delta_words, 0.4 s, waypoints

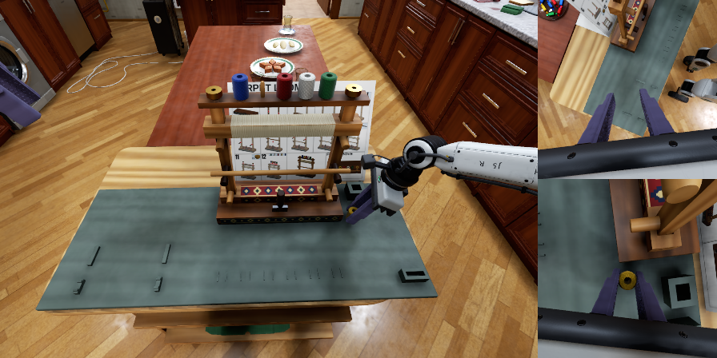R 228 578 379, -30 95 7, 23 0 97, 27. L -326 185 295, 25 95 16, 53 0 -85, 44. Base. Head 0 49. Camera 613, 0 75 66, 100 0 0

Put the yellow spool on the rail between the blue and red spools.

R left 11 up 148 near 30 close 9 L tipaway 0
